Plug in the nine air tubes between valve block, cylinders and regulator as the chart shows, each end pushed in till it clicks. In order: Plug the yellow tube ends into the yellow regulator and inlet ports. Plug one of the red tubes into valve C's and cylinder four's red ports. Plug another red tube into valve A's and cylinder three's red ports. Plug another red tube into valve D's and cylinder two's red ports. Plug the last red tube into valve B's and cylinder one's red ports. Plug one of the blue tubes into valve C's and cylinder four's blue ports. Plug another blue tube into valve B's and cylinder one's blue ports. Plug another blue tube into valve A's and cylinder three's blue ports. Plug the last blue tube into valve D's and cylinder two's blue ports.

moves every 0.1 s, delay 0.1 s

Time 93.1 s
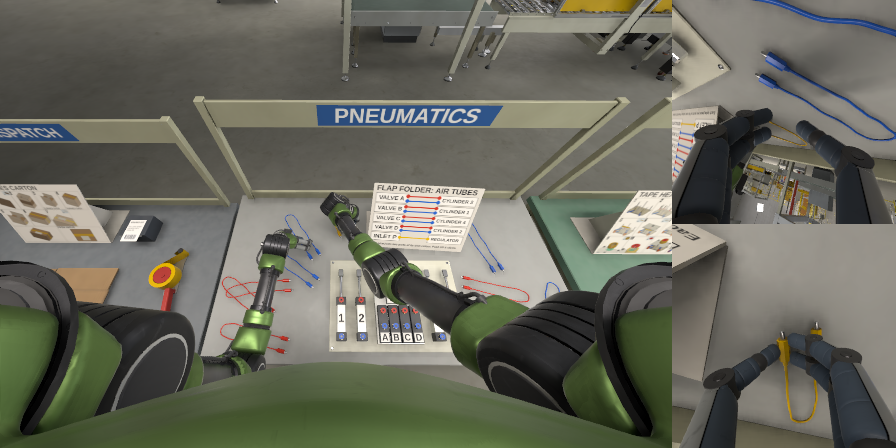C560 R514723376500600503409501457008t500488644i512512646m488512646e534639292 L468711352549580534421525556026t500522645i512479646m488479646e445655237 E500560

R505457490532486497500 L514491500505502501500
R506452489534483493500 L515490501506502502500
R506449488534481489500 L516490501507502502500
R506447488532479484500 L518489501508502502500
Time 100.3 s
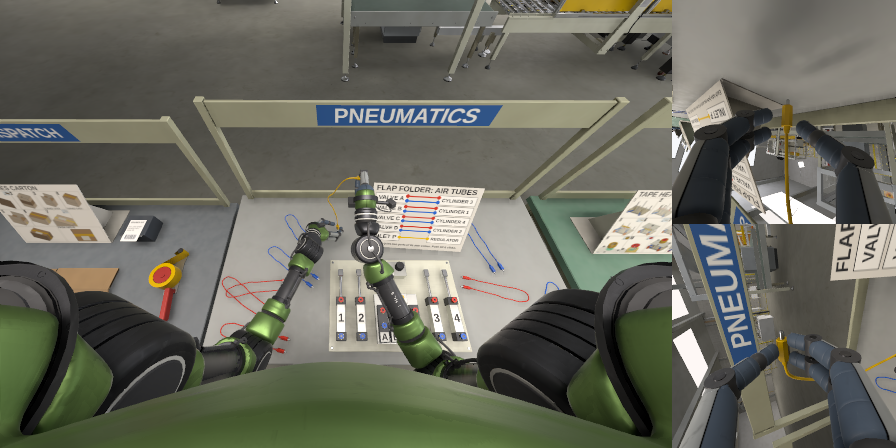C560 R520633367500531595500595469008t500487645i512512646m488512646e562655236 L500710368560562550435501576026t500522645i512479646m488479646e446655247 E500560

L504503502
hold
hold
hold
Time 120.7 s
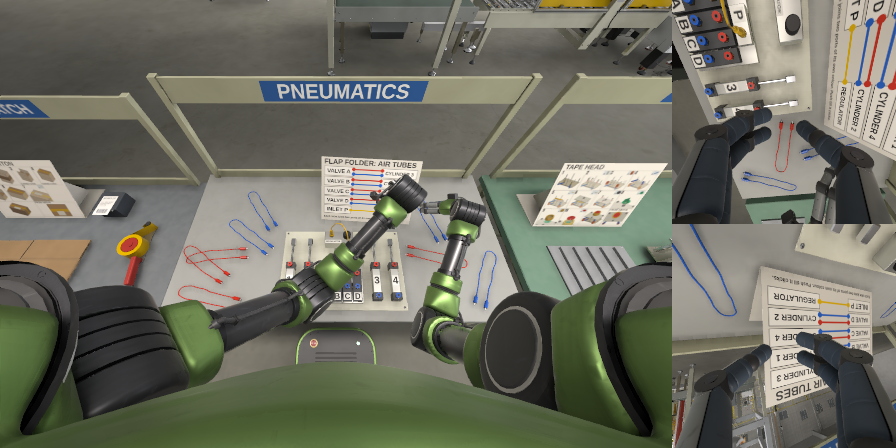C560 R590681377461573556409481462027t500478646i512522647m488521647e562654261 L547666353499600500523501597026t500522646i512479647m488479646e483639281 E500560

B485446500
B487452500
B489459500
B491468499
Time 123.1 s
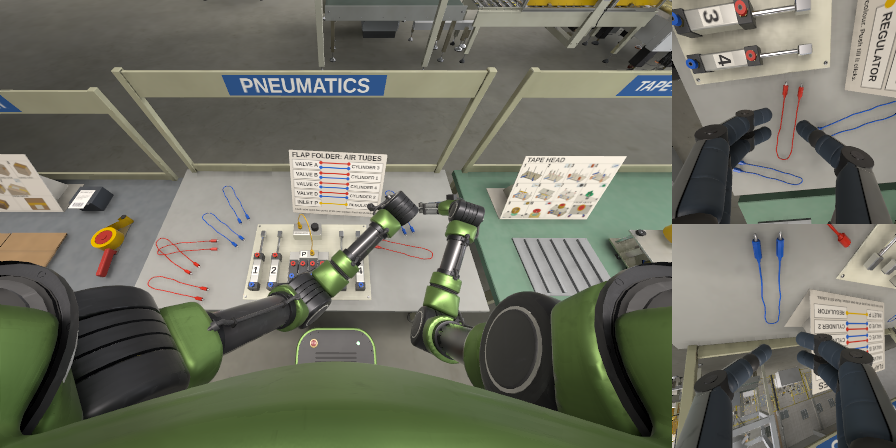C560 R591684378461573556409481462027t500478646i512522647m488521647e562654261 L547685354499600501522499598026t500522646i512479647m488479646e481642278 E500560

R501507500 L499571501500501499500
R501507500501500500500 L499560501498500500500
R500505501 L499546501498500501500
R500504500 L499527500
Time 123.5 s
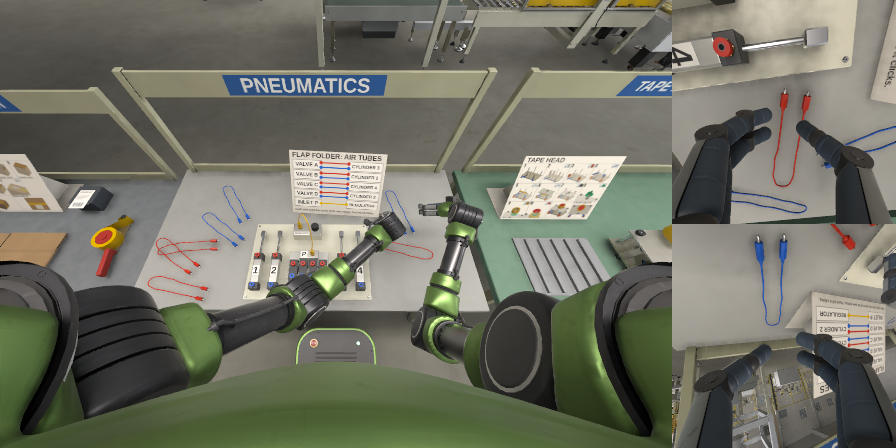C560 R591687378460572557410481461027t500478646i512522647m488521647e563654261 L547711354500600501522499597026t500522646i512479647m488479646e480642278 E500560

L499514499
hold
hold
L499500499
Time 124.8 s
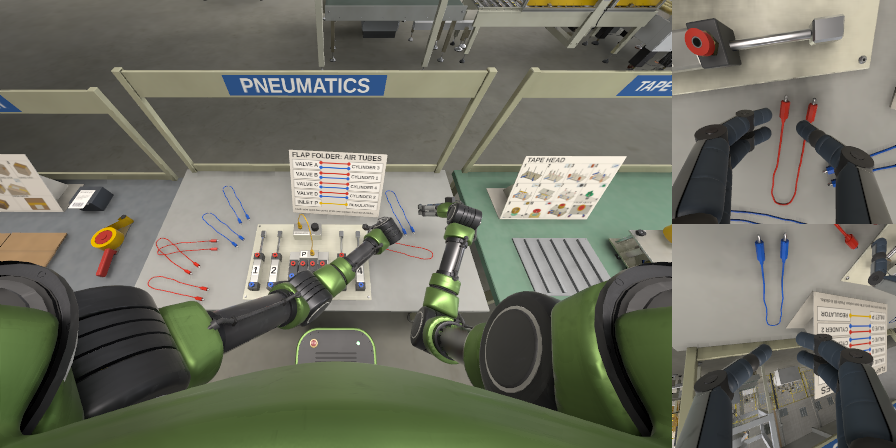C560 R591688379461572557410481462027t500478646i512522647m488521647e562654261 L547718354500600500522500597026t500522646i512479647m488479646e482641280 E500560

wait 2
L498511499500501500500
L497522500500502500500
L497528500
L498524499
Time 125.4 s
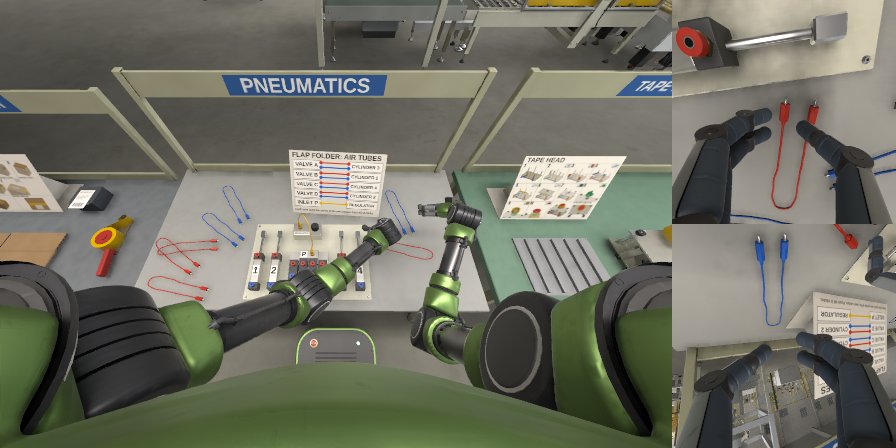C560 R591688379461572557410481462027t500478646i512522647m488521647e562654261 L547721355500600500523500597026t500522646i512479647m488479646e482640281 E500560

L499518499
L499512498t500495500i500505500m500504500
L499507498m500505500
Lt500494500i500505500
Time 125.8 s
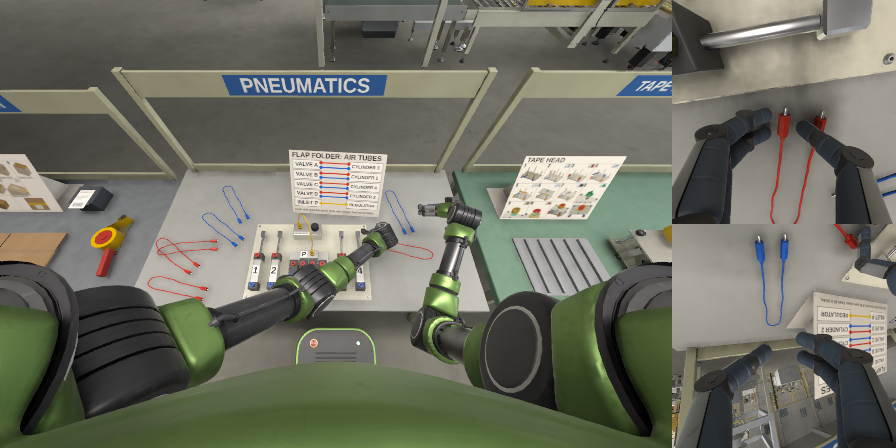C560 R591688378461572557410481462027t500478646i512522647m488521647e562654261 L546729355500600500524500597025t500522646i512479647m488479646e485638283 E500560

Lt500495500i500506500m500505500
Lt500495500i500505500m500505500
Lt500494500i500506500m500505500
Lt500495500i500506500m500505500
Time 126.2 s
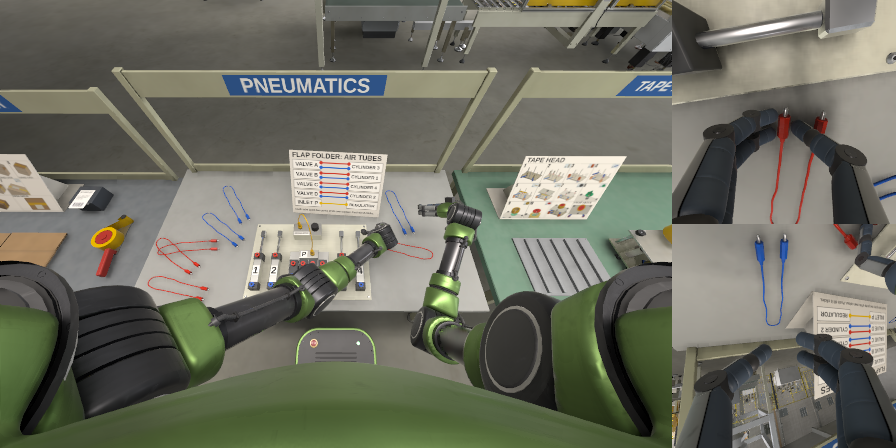C560 R591688379461572557410481462027t500478646i512522647m488521647e562654261 L547729355500600500524500597013t500516646i512486647m488485647e485638283 E500560

Lt500498499i500502499m500501499
Lt500493496i500506497m500505497
Lt500486493i500510495m500510495
L499498499t500482492i500513494m500513495
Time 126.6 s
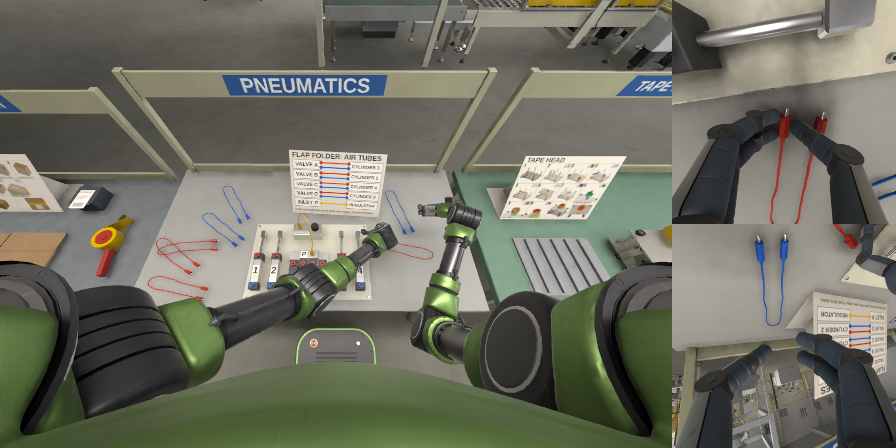C560 R591688379461572557410481462027t500478646i512522647m488521647e562654261 L547729355500600500524500597010t500514646i512488647m488487646e485638283 E500560

R496499496 L499486500501500499500t500484493
R492500493501500499500 L498470500503500498500
R488501489 L495455500510500494500
R486501487502500498500 L493445499517501491500
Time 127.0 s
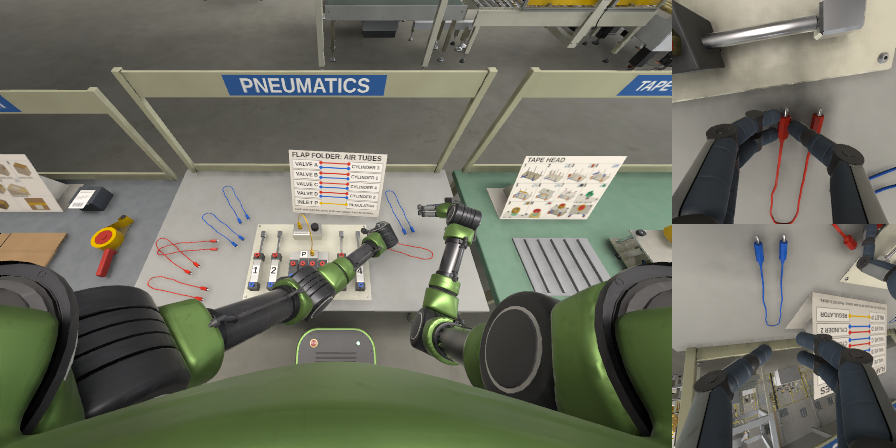C560 R591688378461572557410481462027t500478646i512522647m488521647e561654260 L547727355500600501524499597008t500512645i512488646m488487646e483640281 E500560

R484502486503500498500 L489434499524500491500
R482503485503500498500 L488424501528500492500
R480504483503500497500 L486419503530498495500
R479505481504500497500 L486418505530497497500
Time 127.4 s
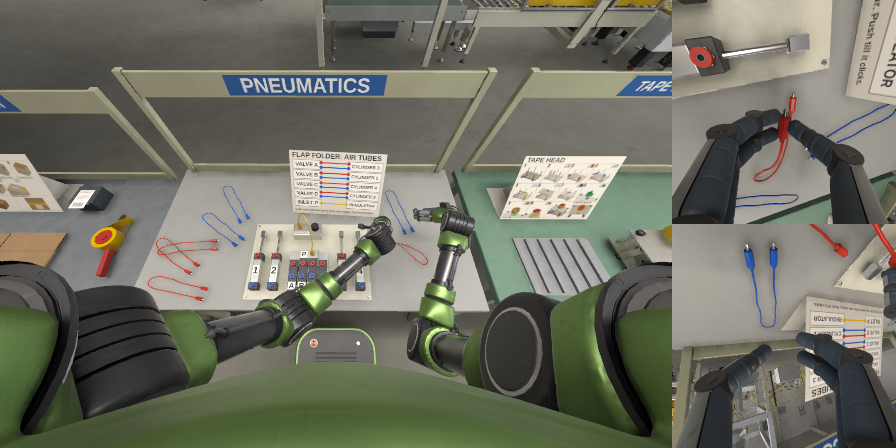C560 R586689374462571559409484461027t500478646i512522647m488521647e559655254 L544704356511596526523473593008t500512645i512488646m488487646e470649268 E500560

R478505480504499497500 L486418506530496499500
R477505480504499497500 L486418505529495499500
R476505480504499496500 L486418505529493499500
R476505479504498497500 L486417505529492499500
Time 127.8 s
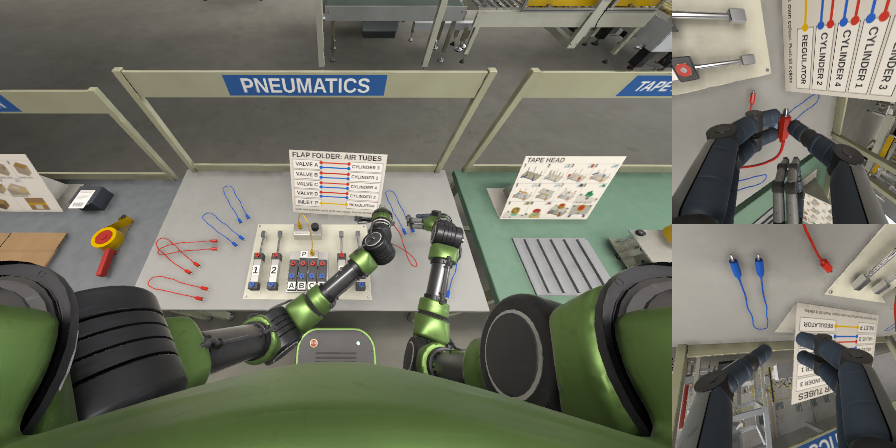C560 R578691367465570562409490460027t500478646i512522647m488521647e555655244 L539675359511581558519441579008t500512645i512488646m488487646e463653260 E500560

R476505480504498497500 L487418505528492499500
R476506480504497497500 L489418505527492499500
R476506481504497497500 L491422504525492498500
R476507481503496498500 L493427503522492497500
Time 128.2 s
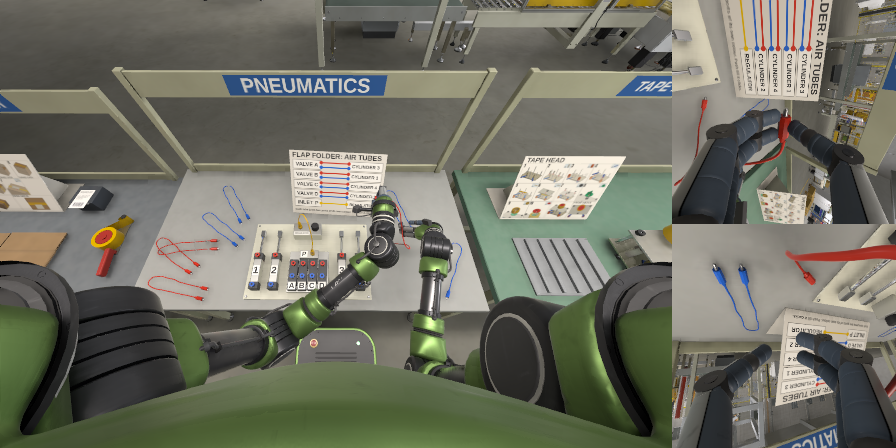C560 R570693361466569565409495458027t500478646i512522647m488521647e553654233 L535646362506558582511418557008t500512645i512488646m488487646e462653258 E500560

R477507483503496498500 L495439501518494496500
R478507484502495499500 L497450500514495496500
R480506487502495499500 L497458500510497496500
R482506490501496499500 L497461500508498496500
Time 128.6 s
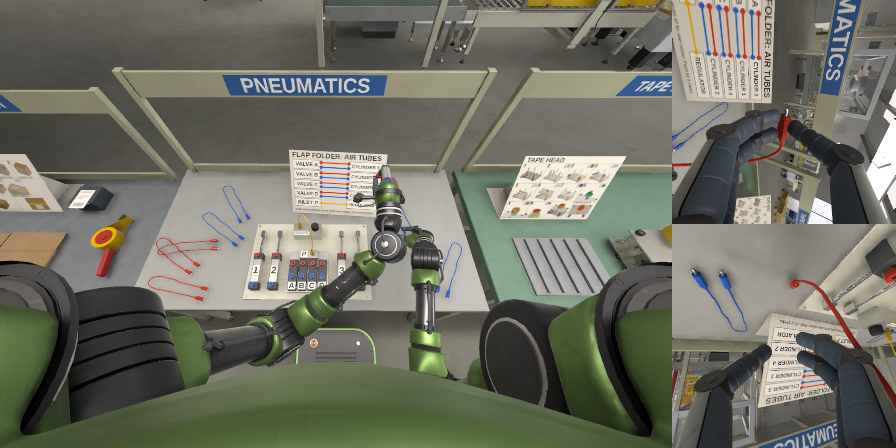C560 R562695355465567565411499454027t500478646i512522647m488521647e552653225 L533623363501537593504407537008t500512645i512488646m488487646e466652260 E500560

R485507493 L497460500
R487507496500498500500 L498460500
R490506499 L499458499501499499500
R493505502 L499459498
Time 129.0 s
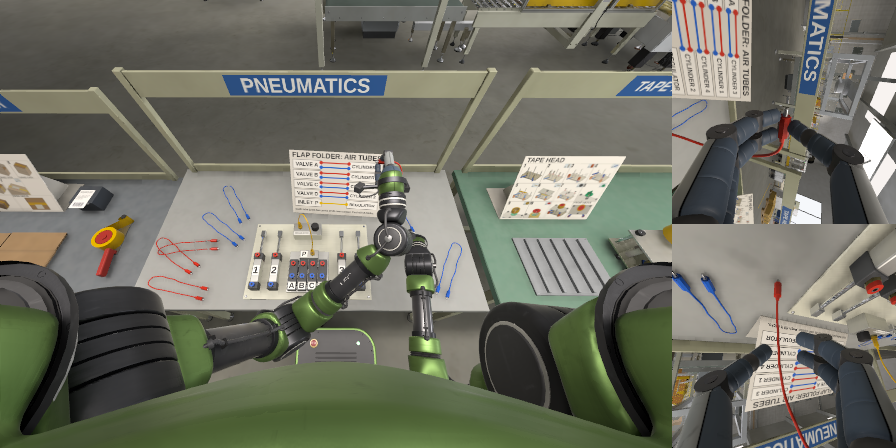C560 R557698352463567564413500450027t500478646i512522647m488521647e553652222 L533610364500531595500405531008t500512645i512488646m488487646e470651262 E500560

R495504502 L499469498t500486494m500514494
L499481498
hold
hold
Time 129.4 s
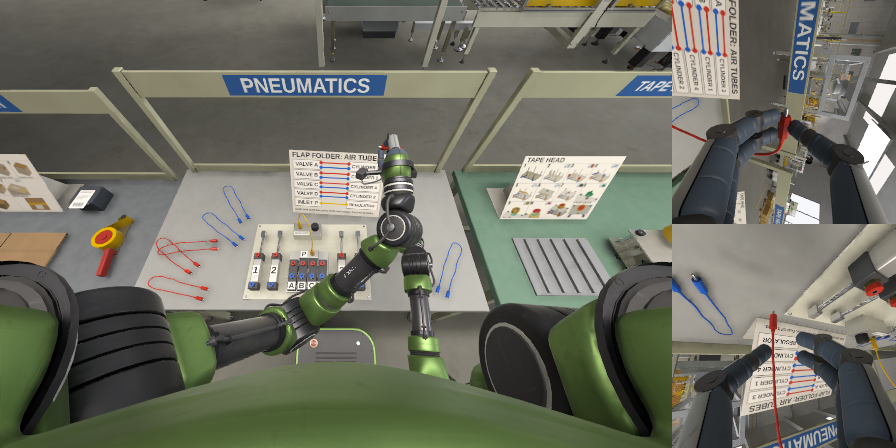C560 R555700353463567564414500450027t500478646i512522647m488521647e554652223 L533598363500531595500405531008t500512645i512488646m488488646e474648266 E500560

L498499499
hold
hold
hold
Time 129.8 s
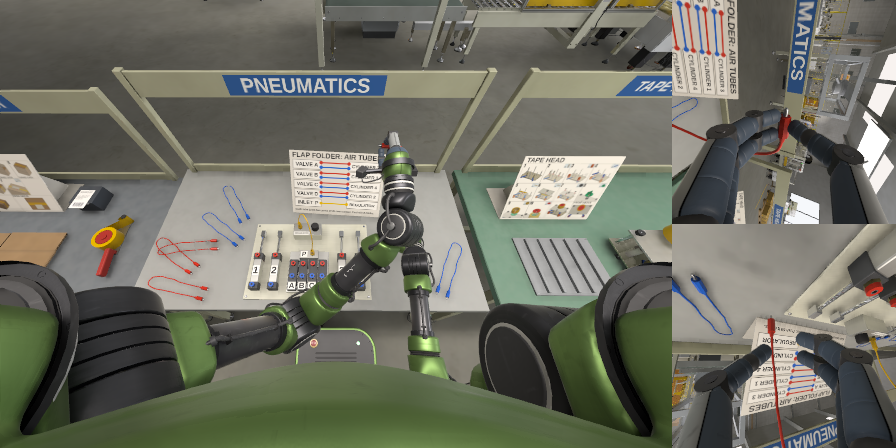C560 R555700353463567564414500450027t500478646i512522647m488521647e554652223 L533598363500531595500405531008t500512645i512488646m488488646e475648266 E500560

hold
hold
hold
hold
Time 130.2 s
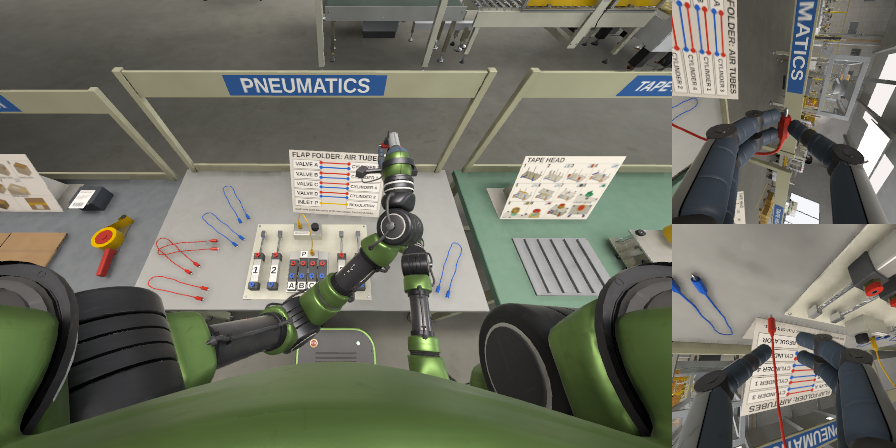C560 R555700353463567564414500450027t500478646i512522647m488521647e554652223 L533598364500531595500405531008t500512645i512488646m488488646e475648266 E500560

hold
hold
R499502502
R500512513502498500500
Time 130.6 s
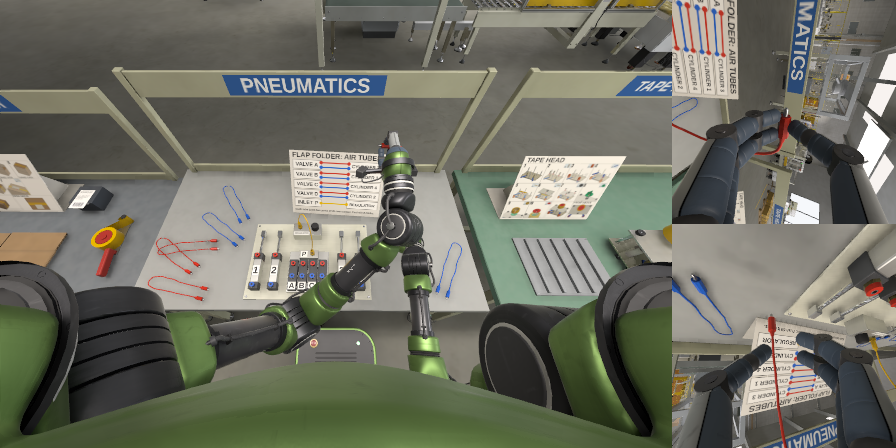C560 R555700353463567564414500450027t500478646i512522647m488521647e554652223 L533598364500531595500405531008t500512645i512488646m488488646e475648266 E500560

R500523525504496501500
R498529531506494501500
R495528529505494501500
R492521522
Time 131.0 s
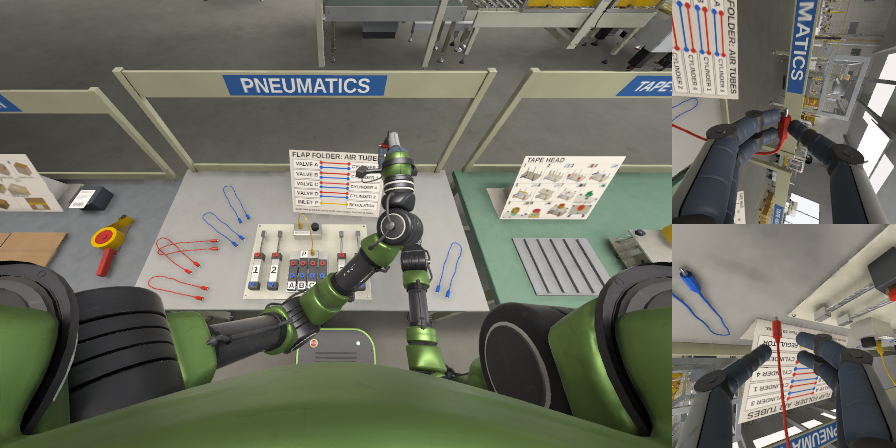C560 R555706360459564565416501446027t500478646i512522647m488521647e554654230 L533598364500531595500405531008t500512645i512488646m488488646e475648266 E500560

R492514515501498500500
R494508508
R496504504
hold
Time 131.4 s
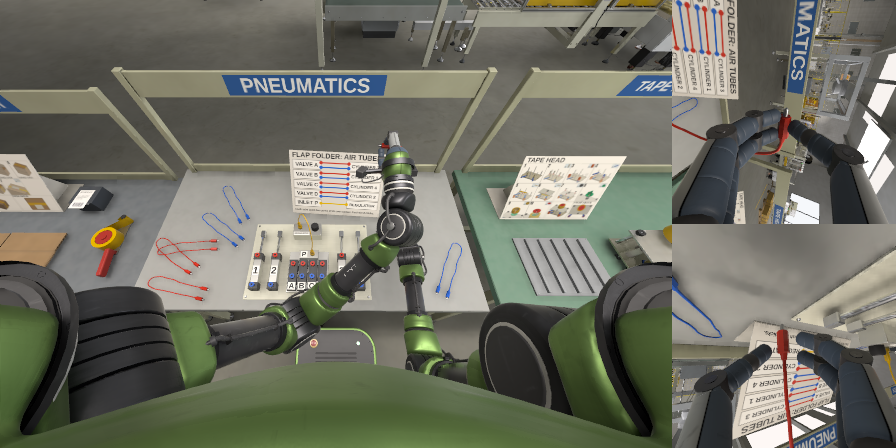C560 R553712366457562565418502443027t500478646i512522647m488521647e555655237 L533598363500531595500405531008t500512645i512488646m488488646e475648265 E500560

hold
R499499499
hold
hold
R499499498t500505500i500495500m500495500
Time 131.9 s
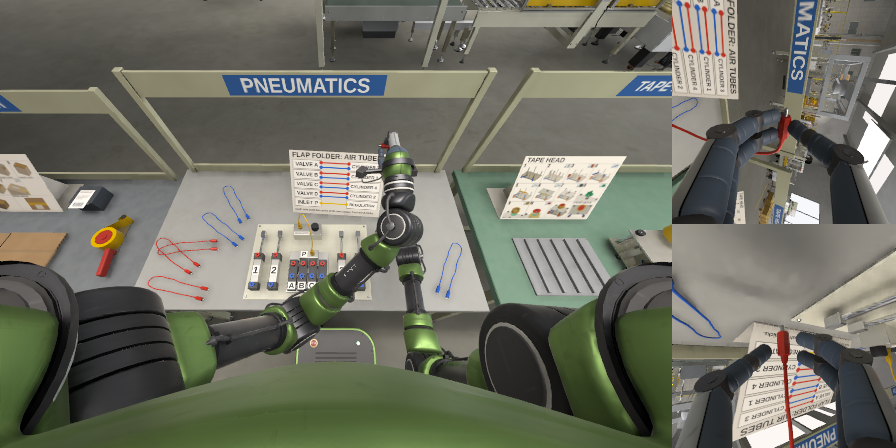C560 R552713367457562565418502443027t500478646i512522647m488521647e555655238 L533598363500531595500405531008t500512645i512488646m488488646e475648266 E500560

Rt500506500i500494500
R500499498m500494500
Rt500506500i500494500m500494500
Rt500506500i500494500m500494500
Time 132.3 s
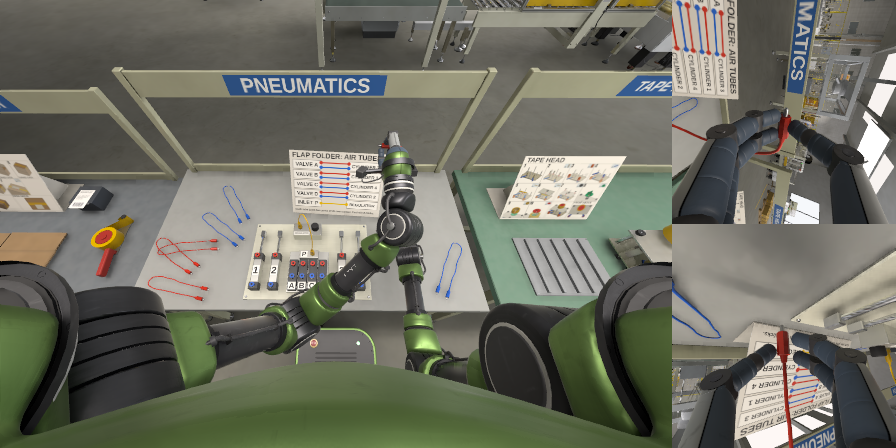C560 R552713367457563565418502443016t500483646i512516647m488516647e555655238 L533598363500531595500405531008t500512645i512488646m488488646e475648266 E500560

R499499499t500506500i500494500m500494500
Rt500506500i500494500m500494500
Rt500501499i500499499m500497499
Rt500507497i500493497m500495498
